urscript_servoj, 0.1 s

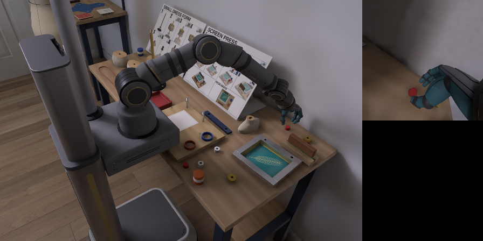R joints 12 61 -20 68 55 22 -47, 630 -224 42, 0 0 -100, 96 -26 0, 35, tips 13 16 104, 18 64 105, 4 63 105. Torso joints 530. Base. Camera -208 -695 762, 42 64 -64, 84 -55 0
servoj([0.2123, 1.0731, -0.3456, 1.1902, 0.9566, 0.3774, -0.8274])
rq_move(143)
set_thumb([0.013, 0.016, 0.104])
set_index([0.018, 0.064, 0.105])
set_middle([0.004, 0.063, 0.105])
set_torso([0.530])
set_base([0.000, 0.000, 0.0000])

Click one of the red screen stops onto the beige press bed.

servoj([0.2173, 1.0832, -0.3402, 1.1833, 0.9593, 0.3731, -0.8327])
rq_move(142)
set_thumb([0.013, 0.015, 0.104])
set_index([0.017, 0.064, 0.105])
set_middle([0.004, 0.063, 0.104])
